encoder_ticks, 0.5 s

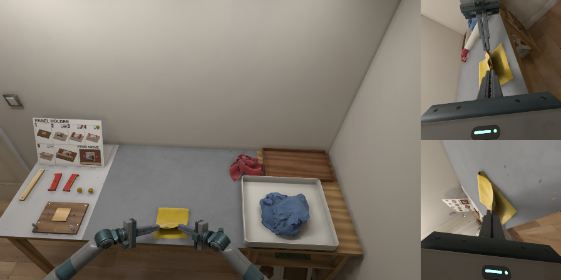R joints 28 40 -39 121 -120 47 -63, 594 -61 55, 47 77 -43, -67 -1 -74, 3. L joints 25 39 -36 123 -124 49 -61, 584 63 53, 49 -76 -43, -67 -1 -74, 3. Torso joints 640. Base. Camera -75 -227 1349, 71 3 -70, 5 -100 2
2369,2504,1606,3422,679,2579,1328,3,2334,2493,1638,3451,641,2603,1351,3,640,0,0,2048

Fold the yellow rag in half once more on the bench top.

2329,2516,1603,3434,662,2541,1301,0,2293,2501,1637,3466,616,2570,1331,0,640,0,0,2048
